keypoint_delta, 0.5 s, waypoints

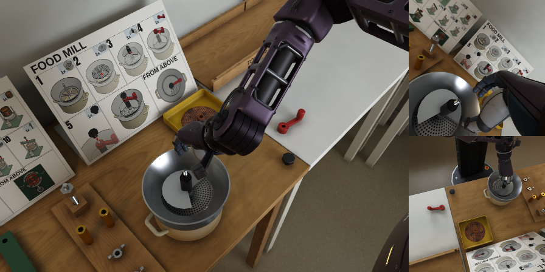R -25 587 393, -1 100 1, -68 -2 73, 47, tips 12 10 104, 20 69 106, 5 69 105, -8 34 55, -18 33 50. Base. Camera 804, 0 79 61, 100 0 0

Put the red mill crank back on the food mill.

R610522596502499489499502499t500500500i500500500r500500499l500500500
